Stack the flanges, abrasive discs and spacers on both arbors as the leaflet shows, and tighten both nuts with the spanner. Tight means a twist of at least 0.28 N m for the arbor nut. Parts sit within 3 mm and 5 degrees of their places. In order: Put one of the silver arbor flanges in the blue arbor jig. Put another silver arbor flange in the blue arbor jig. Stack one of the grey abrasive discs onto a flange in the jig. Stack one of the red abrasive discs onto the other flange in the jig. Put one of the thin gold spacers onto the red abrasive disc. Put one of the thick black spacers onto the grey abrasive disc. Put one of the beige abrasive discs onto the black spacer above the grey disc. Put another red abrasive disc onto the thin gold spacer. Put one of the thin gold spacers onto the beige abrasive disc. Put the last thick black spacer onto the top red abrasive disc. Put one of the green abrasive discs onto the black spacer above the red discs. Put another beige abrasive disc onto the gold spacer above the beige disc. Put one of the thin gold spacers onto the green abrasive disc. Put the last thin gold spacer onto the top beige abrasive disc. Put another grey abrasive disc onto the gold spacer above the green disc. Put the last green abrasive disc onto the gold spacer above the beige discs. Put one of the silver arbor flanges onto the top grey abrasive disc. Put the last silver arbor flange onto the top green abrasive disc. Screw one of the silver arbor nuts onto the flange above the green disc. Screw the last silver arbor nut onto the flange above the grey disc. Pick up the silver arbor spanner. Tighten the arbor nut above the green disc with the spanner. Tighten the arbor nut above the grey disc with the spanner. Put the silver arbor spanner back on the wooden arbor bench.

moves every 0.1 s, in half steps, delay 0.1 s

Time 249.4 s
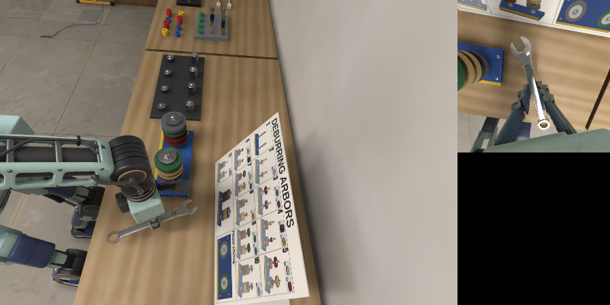C556 R468663309500600500556500417019e391560282

R500436500500428500500
R503438503499428501500e488504489
R507442504499430501500e497510489
R521450512500430500500e514516494
R533462523500432500500
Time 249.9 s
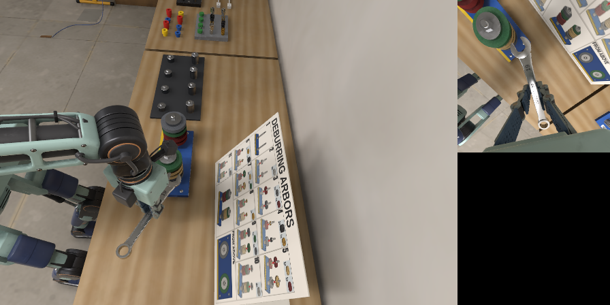C556 R470647310500600500596500471019e389561279

R537482528500444500500
R532496525500462500500
R519500512500482500500
hold
hold
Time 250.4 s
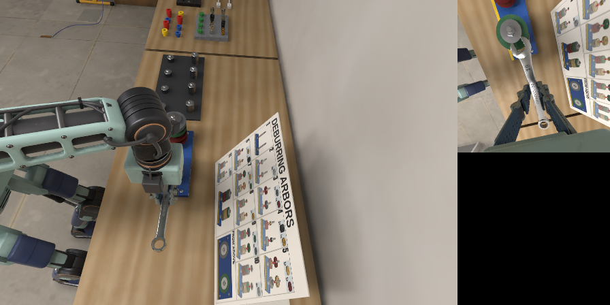C556 R476645315499600500600501502019e396565281

hold
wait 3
R496500507500498500500
R492500517
R492498523
R495498526499500504500
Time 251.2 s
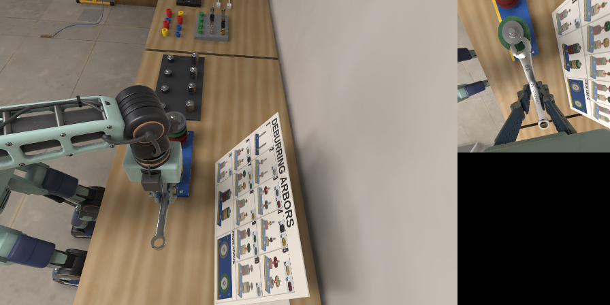C556 R475645317500600500600500502019e396564282

R496498524497500511500
R500500523496500516500
R500502517496500513500
R499504513496500510500
R494502506
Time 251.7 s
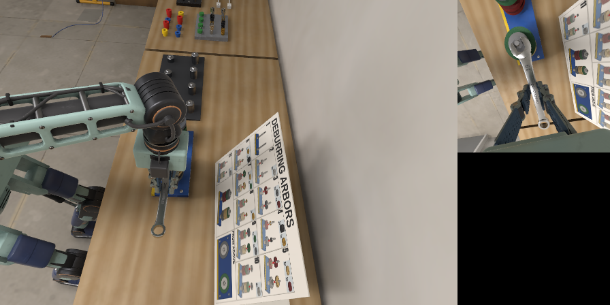C556 R475645323490599497599511502019e403566288

R493502502
R491500497500502500500
R489500497500504500500e494500492
R484500499499508499500
R480502498500512497500
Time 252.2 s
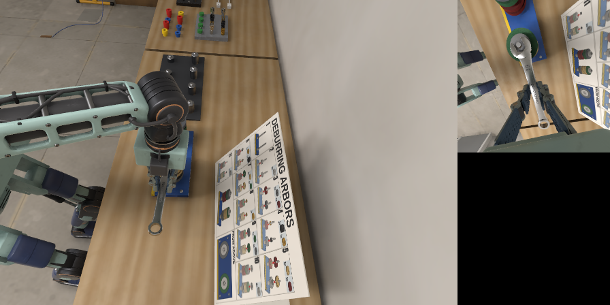C556 R473646323489599498599511498019e401565286

R479502499500514497500
R479500499500516497500
R479500502500516500500
R477500503500518500500
R475502503501522499500
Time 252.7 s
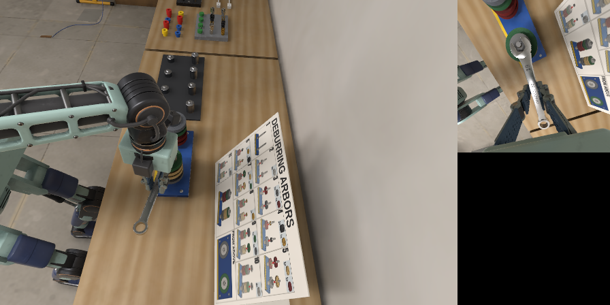C556 R468646323493600499598507481019e395561285

R472502506501524496500
R473504508498526493500e467478499
R473504510498528490500
R473504513500532494500
R476500516500534500500
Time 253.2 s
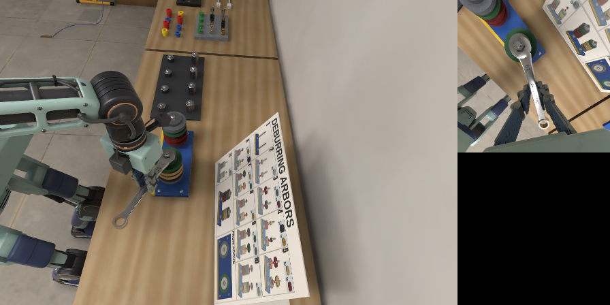C556 R461648325501600499589499455019e385553286

R478500517503534503500
R478498517501534501500
R478498517501534501500
R480498517501532501500
R490498510501518501500
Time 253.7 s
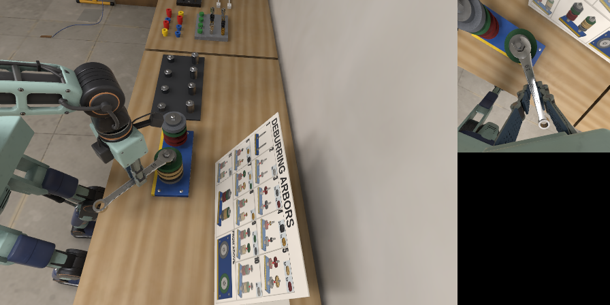C556 R455648330500600500570500429019e381547293

R497498503
hold
hold
R490498510500516500500e494492506
R483498520500532500500e490484519
